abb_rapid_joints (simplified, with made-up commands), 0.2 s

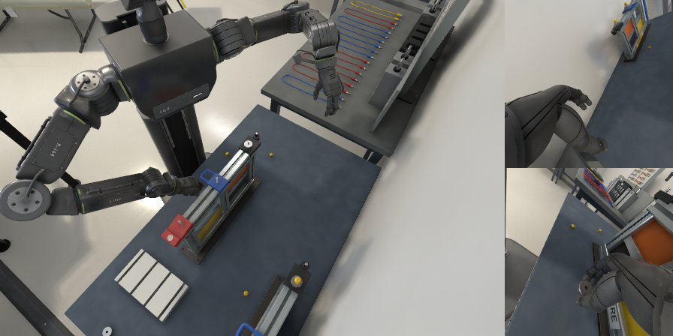R joints 78 58 -124 134 49 -28 5, 283 -107 71, 0 -1 -100, 10 99 -1, 22, tips 13 22 104, 20 56 106, 5 57 105, -8 33 51, -17 33 47. L joints 137 100 -116 131 84 -76 24, 396 356 342, 0 0 -100, -98 18 0, 62, tips 13 -2 104, 20 -76 105, 5 -77 105, -8 -33 56, -18 -33 50. Torso joints 721. Base. Camera 747 -193 965, -40 32 -86, 59 81 2
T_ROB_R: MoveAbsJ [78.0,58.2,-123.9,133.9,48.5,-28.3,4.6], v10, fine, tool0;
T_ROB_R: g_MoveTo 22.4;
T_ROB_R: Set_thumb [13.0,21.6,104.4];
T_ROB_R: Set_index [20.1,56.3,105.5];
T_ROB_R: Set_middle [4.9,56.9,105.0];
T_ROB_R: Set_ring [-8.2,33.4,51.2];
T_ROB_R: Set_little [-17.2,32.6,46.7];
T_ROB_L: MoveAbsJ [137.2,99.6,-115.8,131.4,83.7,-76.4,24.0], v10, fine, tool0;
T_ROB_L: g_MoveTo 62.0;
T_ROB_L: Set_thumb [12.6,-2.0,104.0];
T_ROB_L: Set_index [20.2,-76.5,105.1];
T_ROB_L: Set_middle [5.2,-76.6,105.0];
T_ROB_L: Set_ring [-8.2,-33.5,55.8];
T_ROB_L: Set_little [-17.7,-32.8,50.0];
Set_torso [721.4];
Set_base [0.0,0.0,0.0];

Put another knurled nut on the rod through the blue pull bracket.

T_ROB_R: MoveAbsJ [92.2,66.7,-122.9,138.2,84.3,-35.2,-29.2], v300, fine, tool0;
T_ROB_R: g_MoveTo 7.4;
T_ROB_R: Set_thumb [12.8,28.7,103.4];
T_ROB_R: Set_index [19.7,53.0,104.9];
T_ROB_R: Set_middle [4.9,53.7,103.8];
T_ROB_R: Set_ring [-8.2,33.4,49.7];
T_ROB_R: Set_little [-17.3,32.6,45.7];
T_ROB_L: MoveAbsJ [137.3,99.5,-115.6,131.4,83.9,-76.6,24.0], v10, fine, tool0;
T_ROB_L: Set_thumb [12.5,-2.2,104.0];
T_ROB_L: Set_middle [5.2,-76.7,105.0];
T_ROB_L: Set_ring [-8.3,-33.4,55.8];
T_ROB_L: Set_little [-17.5,-32.8,49.9];
Set_torso [720.0];
Set_base [-0.1,-0.1,0.0];
